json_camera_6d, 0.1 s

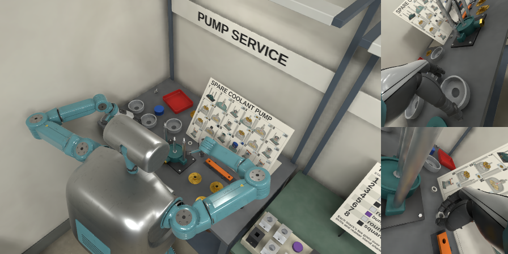R 57 130 1479, -3 65 76, 0 -76 65, 14, tips 15 31 124, 24 60 125, 7 60 125. L -328 4 1550, -3 65 76, -96 19 -20, 96, tips 15 12 123, 24 -105 124, 6 -106 125. Base. Camera 1240, 3 -65 -76
{"right": {"position": [0.057, 0.130, 1.479], "rotation": [-1.000, -0.019, -0.023, -0.001, -0.759, 0.651], "gripper": 0.014, "thumb": [0.015, 0.031, 0.124], "index": [0.024, 0.060, 0.125], "middle": [0.007, 0.060, 0.125]}, "left": {"position": [-0.328, 0.004, 1.550], "rotation": [0.272, 0.735, -0.621, -0.962, 0.188, -0.199], "gripper": 0.096, "thumb": [0.015, 0.012, 0.123], "index": [0.024, -0.105, 0.124], "middle": [0.006, -0.106, 0.125]}, "base": [0.000, 0.000, 0.000]}

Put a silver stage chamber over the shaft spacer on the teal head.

{"right": {"position": [0.057, 0.101, 1.446], "rotation": [-0.998, -0.060, 0.019, 0.058, -0.755, 0.653], "gripper": 0.000, "thumb": [0.016, 0.041, 0.121], "index": [0.023, 0.054, 0.124], "middle": [0.006, 0.054, 0.123]}, "left": {"position": [-0.328, 0.004, 1.550], "rotation": [0.272, 0.735, -0.621, -0.962, 0.188, -0.199], "gripper": 0.096, "thumb": [0.015, 0.012, 0.123], "index": [0.024, -0.105, 0.124], "middle": [0.006, -0.106, 0.125]}, "base": [0.000, 0.000, 0.000]}
